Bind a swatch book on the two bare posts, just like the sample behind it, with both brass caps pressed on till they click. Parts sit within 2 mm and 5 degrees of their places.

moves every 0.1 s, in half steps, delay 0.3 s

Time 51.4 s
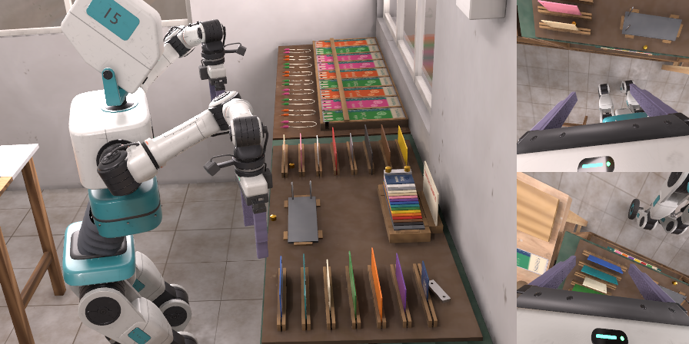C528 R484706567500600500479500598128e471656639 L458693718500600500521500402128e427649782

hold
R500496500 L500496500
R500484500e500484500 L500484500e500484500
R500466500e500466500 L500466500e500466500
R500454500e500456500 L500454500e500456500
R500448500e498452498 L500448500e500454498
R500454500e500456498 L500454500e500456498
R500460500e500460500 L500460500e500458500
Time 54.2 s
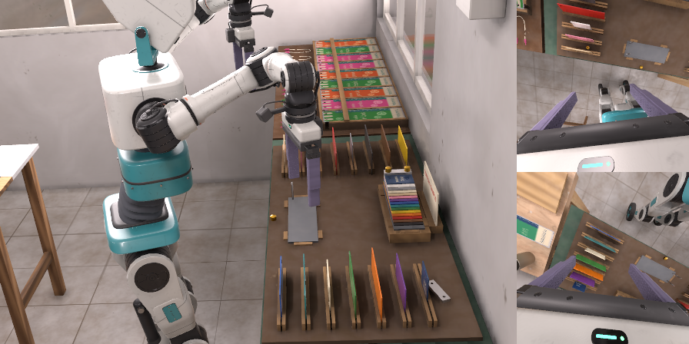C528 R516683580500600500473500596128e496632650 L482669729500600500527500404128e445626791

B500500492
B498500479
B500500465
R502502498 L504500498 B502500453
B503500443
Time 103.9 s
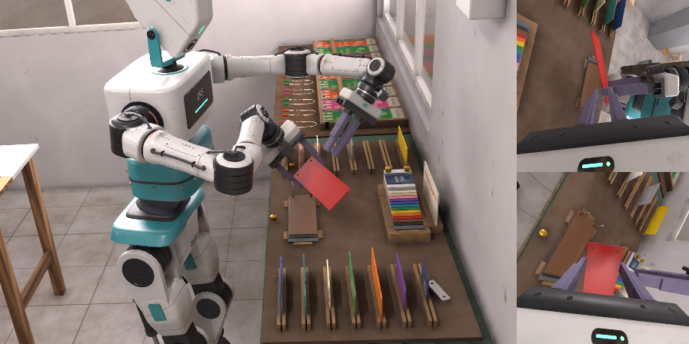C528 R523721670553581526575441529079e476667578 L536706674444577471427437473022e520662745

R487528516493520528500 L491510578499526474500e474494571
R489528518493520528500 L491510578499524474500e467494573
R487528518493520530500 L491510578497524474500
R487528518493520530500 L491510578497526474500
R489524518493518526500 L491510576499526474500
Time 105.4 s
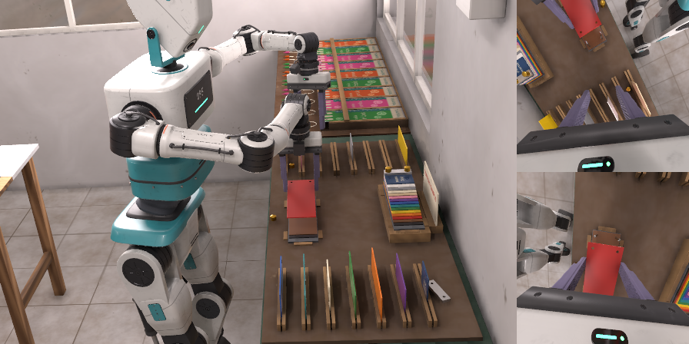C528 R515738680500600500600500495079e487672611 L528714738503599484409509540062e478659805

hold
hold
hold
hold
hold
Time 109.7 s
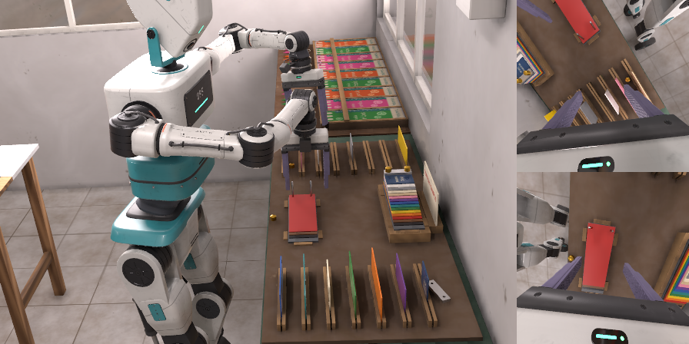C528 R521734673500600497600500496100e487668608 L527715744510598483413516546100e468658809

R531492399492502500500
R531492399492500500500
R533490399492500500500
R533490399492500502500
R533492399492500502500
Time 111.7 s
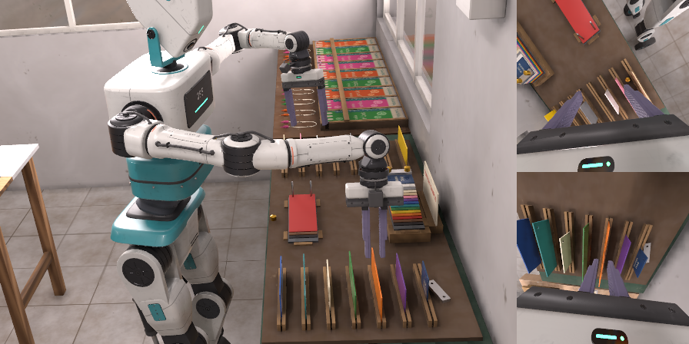C528 R553729577498597475600500494022e480660585 L527715744510598483413516546100e468658809

R500510492
R500522486498500500500
R500538486
R500550490
R500542494
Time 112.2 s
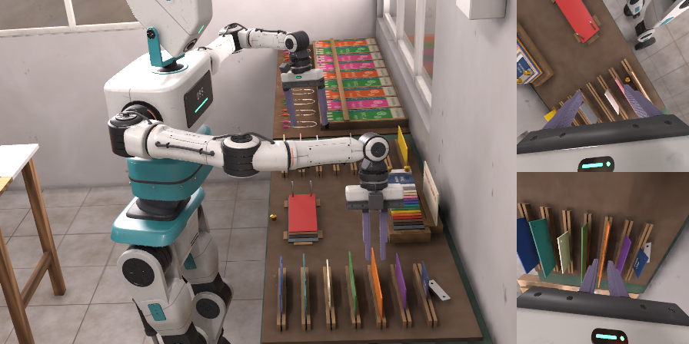C528 R553731576499597474600500495022e480661584 L527715745510598483413516546100e468658809

R500528498
hold
hold
R502500500
R500500500500500500478
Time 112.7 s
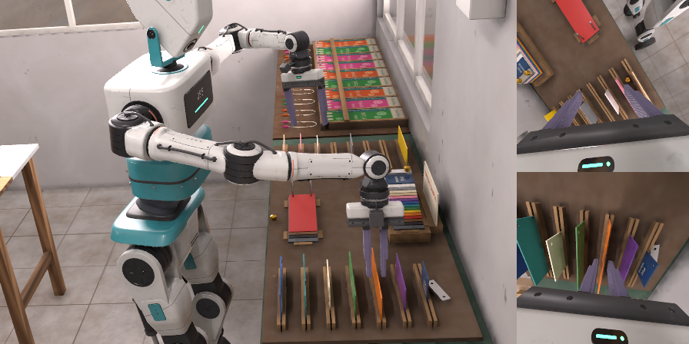C528 R553741574498596474600500494022e480666586 L527715745510598483413516546100e468658809

hold
R500500500
hold
hold
hold
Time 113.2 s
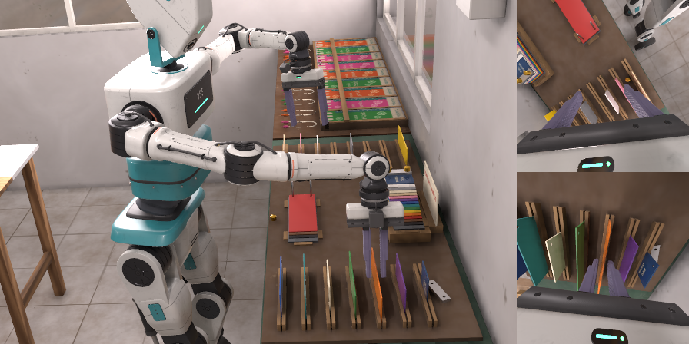C528 R553741574499596474600500495022e480666586 L527715745510598483413516546100e468658809

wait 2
R500484500
R500466500
R500438500
R500416500
R496412504502502502500 L500500498
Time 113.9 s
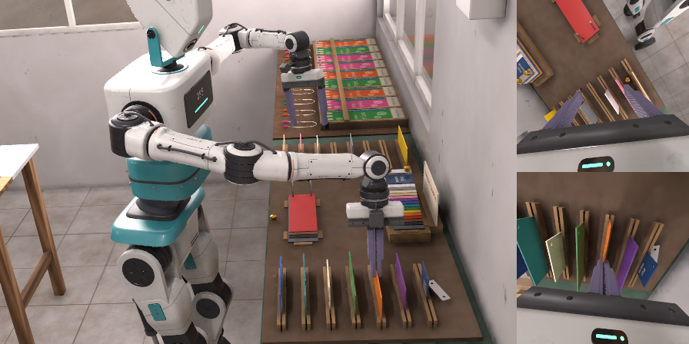C528 R553740574499596474600500495002e480666586 L527715744510598483413516546100e468658809

R490424512504506504500 L498500492498502498500
R479448525506514508500 L495500470496508496500
R467472537510522512500 L492498444494512492500
R460490547511526516500 L491496418490516488500
R456496553513528518500 L489494400486520486500
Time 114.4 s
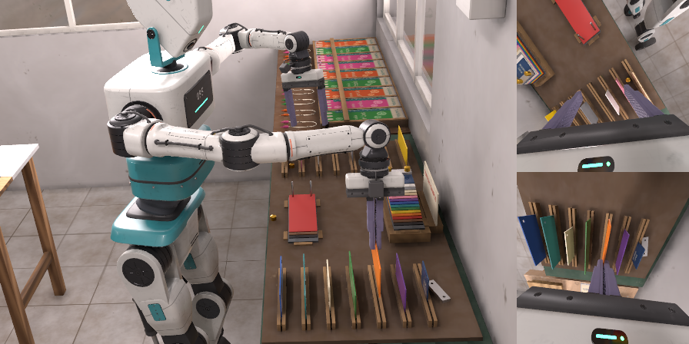C528 R553720575497597475600501493002e480656584 L527715744510598483413517547100e468658809

R454498556513530518500 L494492392484520485500
R456498557513530518500 L500490390484522485500e557504472
R456498555513528518500 L506492388486522486500e563506464
R456498555513528518500 L508492388486522486500e565506458
R458496555513530516500e496502490 L502492386484520485500
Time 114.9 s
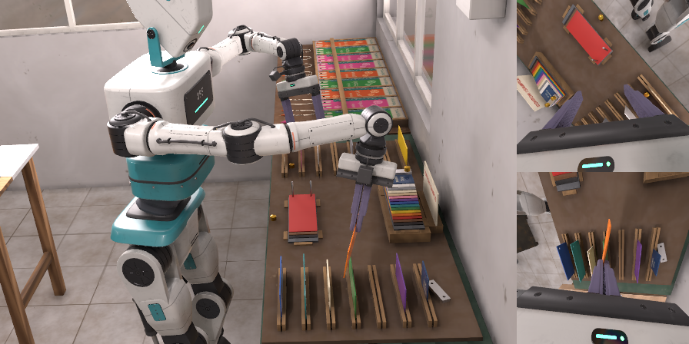C528 R541716588478597489593517469002e481655588 L525714720517594471424532557100e478659805

R458494555513530516500e493494484 L498490386485520483500
R458494555515528517500e491494480 L488492388485522483500
R458496555515528519500e489496480 L482494387484522485500
R460494555515530519500e485496475 L476494391486520486500
R460494557513530516500 L470494395487520484500
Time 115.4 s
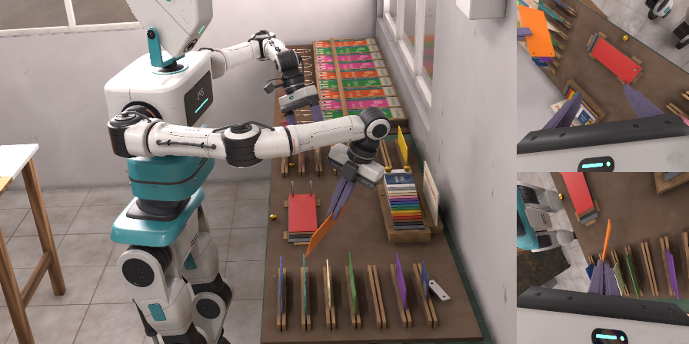C528 R529715603462592509577537448002e481656586 L526711689523587456443549566100e496662792

R460494557513530516500 L463494401485520483500
R460494557515530519500 L463494409484520485500
R462494557515530519500 L470500427488516490500
R464494555515528517500 L482506445492512492500
R468494549514526514500 L493512464
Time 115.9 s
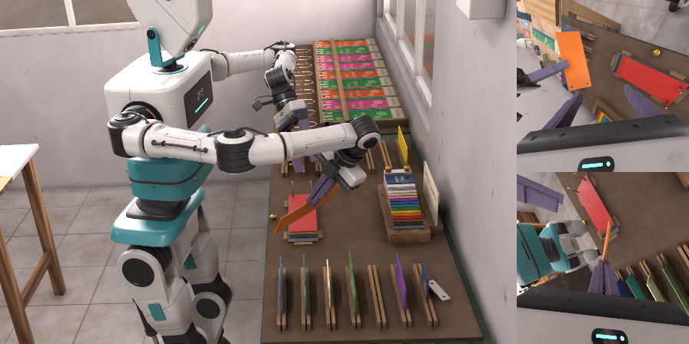C528 R518714619453582532553555435002e476656578 L519710659525576440466565568100e510666773

R475494539510520512500 L501514478
R485498524506512508500 L504510490
R494500510504506504500 L504506496
hold
hold
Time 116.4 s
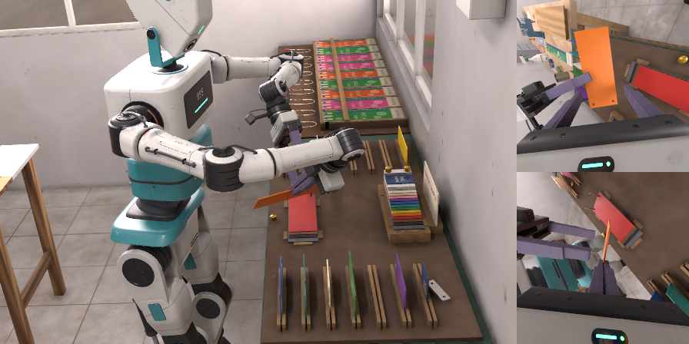C528 R508712633453570553526569433002e470662570 L515712644523571434476570567100e515671763

hold
L502508492
L505518484
L505520484
L504516488
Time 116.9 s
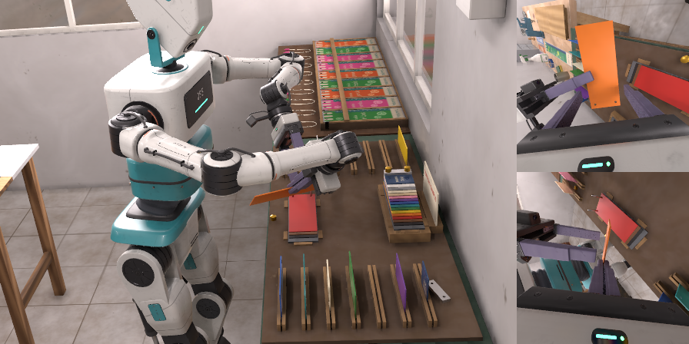C528 R507712634453568556523571433002e469663569 L515712644523571433476571567100e515672762

L504508494
hold
hold
L498500500500500500469
hold
